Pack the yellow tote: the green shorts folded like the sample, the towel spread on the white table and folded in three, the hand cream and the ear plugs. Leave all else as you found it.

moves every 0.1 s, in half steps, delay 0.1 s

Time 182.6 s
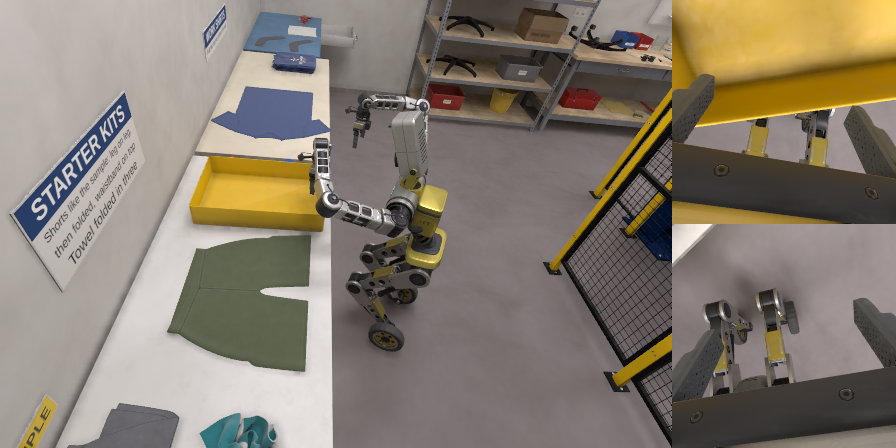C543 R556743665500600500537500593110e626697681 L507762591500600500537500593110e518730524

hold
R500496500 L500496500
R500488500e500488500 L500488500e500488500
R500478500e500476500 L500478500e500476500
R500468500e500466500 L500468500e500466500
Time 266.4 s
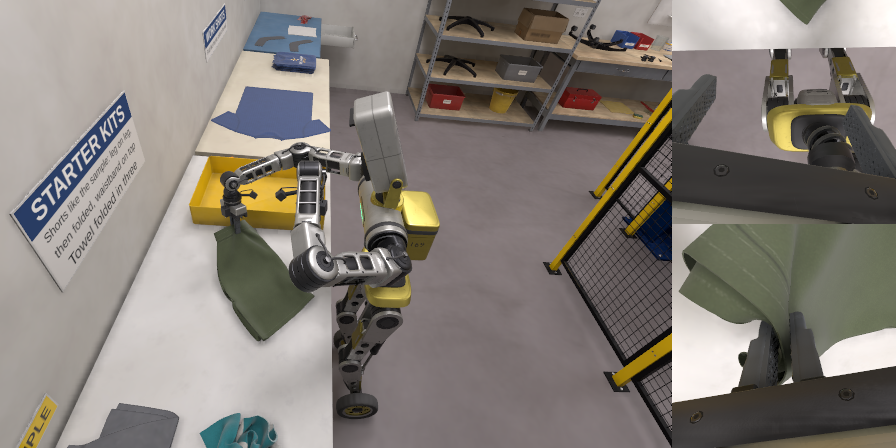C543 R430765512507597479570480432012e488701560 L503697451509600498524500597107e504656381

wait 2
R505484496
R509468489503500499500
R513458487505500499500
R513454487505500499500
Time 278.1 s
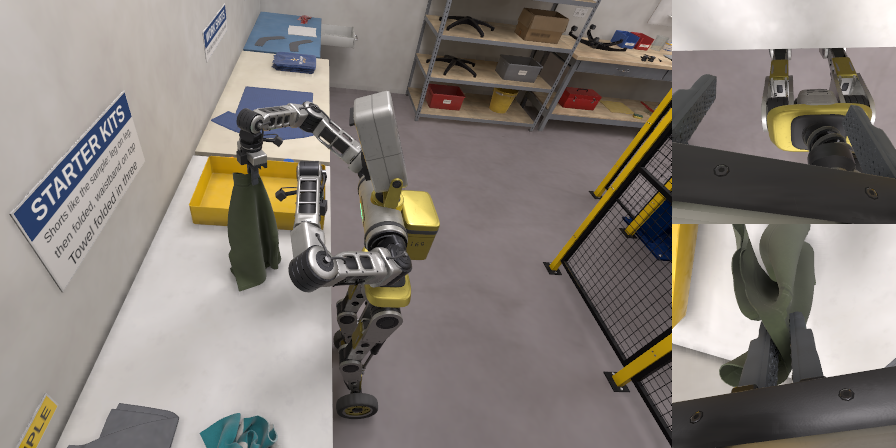C543 R453689497500600500559500419011e493656553 L503697451509600498524500597107e504656381

hold
hold
hold
hold
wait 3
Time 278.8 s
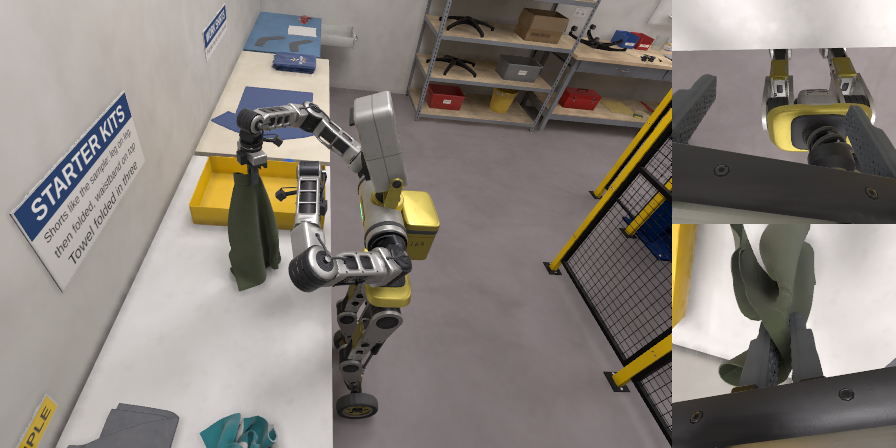C543 R453689497500600500559500419011e493656553 L503697451509600498524500597107e504656381

hold
hold
hold
hold
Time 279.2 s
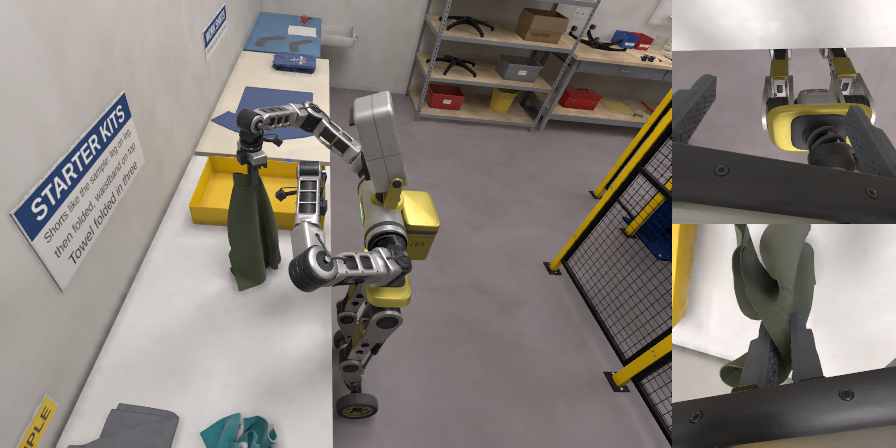C543 R453689497500600500559500419011e493656553 L503697451509600498524500597107e504656381

hold
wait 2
R498488499501504503500 L495502497501502503500
R496478500503510507500e510480495 L490502494501504505497
R494472499504514509500e512474491 L489502491503506507507
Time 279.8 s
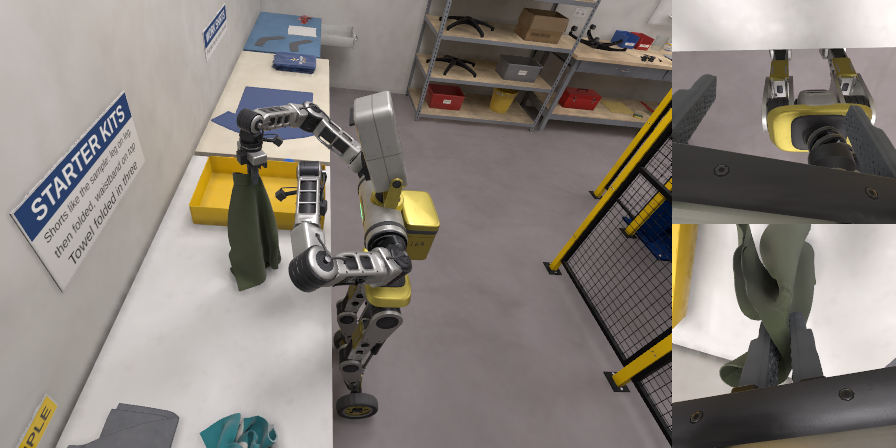C543 R452688497499600500557501418011e494654552 L503698451508600498525500597107e504656381

R492472498503516511500 L489502491505506508508
R491470499503518511500 L486504492504506509500
R491470499503518511500 L485504491504506509500
R491470499501518510500 L485504491504508509500
